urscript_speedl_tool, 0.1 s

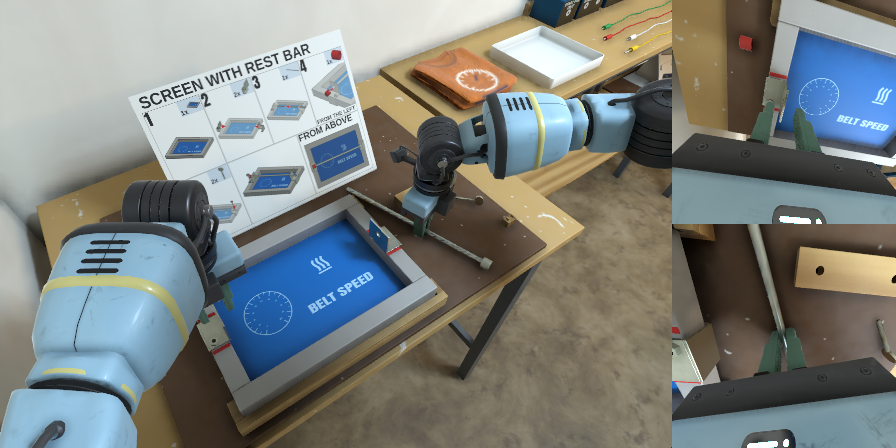R 159 648 528, 0 100 0, 62 0 78, 9. L -184 542 296, 0 100 0, 84 0 55, 28. Base. Camera 1532, -1 77 64, 100 2 0

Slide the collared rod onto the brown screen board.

speedl(in_tool([0.000, 0.000, 0.000, 0.00, 0.00, 0.00]), a=5) # right
rq_move(200) # right
speedl(in_tool([0.000, 0.000, 0.000, 0.00, 0.00, 0.00]), a=5) # left
rq_move(190) # left
set_base([0.000, 0.000, 0.00])
